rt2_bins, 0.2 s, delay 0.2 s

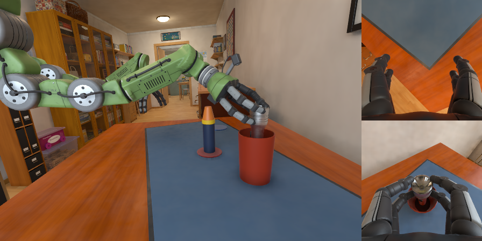R 551 -684 187, 20 -79 -58, -97 -25 0, 31, tips 18 -23 146, 18 24 146, -18 24 146, -18 -23 146. L 622 -38 131, 11 -12 -99, -98 -18 -8, 126, tips 18 74 147, 18 -74 147, -18 -74 147, -18 74 147. Camera 128 -907 293, 60 76 -25, 77 -63 -7

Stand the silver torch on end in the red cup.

0 128 128 121 128 128 128 222 128 128 128 128 128 129 128 128 129 128 128 129 128 128 128 128 128 128 0 128 128 128 128 128 128 128 128 128 128 128 128
